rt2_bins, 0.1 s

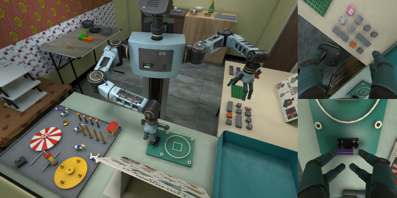R 447 15 832, -1 0 -100, 98 -19 -1, 45, tips 19 -30 131, 19 31 131, -19 12 127, -19 -13 127. L 169 506 977, 0 -1 -100, 92 39 0, 112, tips 19 66 131, 19 -66 131, -19 -66 131, -19 66 131. Base. Camera 932 52 1575, -72 -8 -69, -11 99 1

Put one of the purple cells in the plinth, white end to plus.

0 128 128 126 128 128 128 187 128 128 128 128 128 128 128 128 128 128 128 128 128 128 128 128 128 128 0 128 128 128 128 128 128 128 128 128 128 128 128 128 128 128
